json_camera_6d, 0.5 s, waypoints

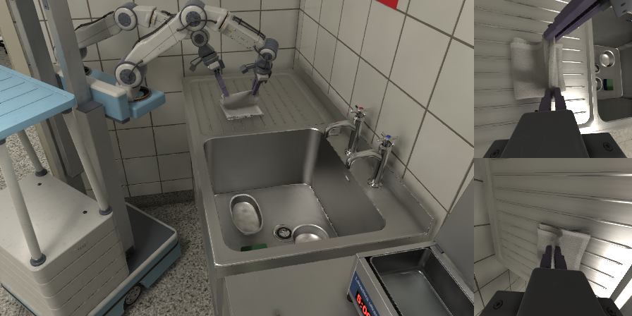R 71 -285 1578, -19 47 86, 22 87 -43, 5. L -48 -274 1559, 39 83 38, 25 31 -92, 7. Camera 1690, 1 -81 -59
{"right": {"position": [0.071, -0.285, 1.578], "rotation": [0.956, -0.108, 0.274, 0.222, 0.875, -0.431], "gripper": 0.005}, "left": {"position": [-0.048, -0.274, 1.559], "rotation": [0.886, -0.456, 0.083, 0.245, 0.307, -0.919], "gripper": 0.007}}

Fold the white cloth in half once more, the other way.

{"right": {"position": [0.080, -0.267, 1.573], "rotation": [0.956, -0.108, 0.273, 0.221, 0.876, -0.429], "gripper": 0.004}, "left": {"position": [-0.041, -0.258, 1.559], "rotation": [0.886, -0.456, 0.085, 0.245, 0.305, -0.920], "gripper": 0.006}}
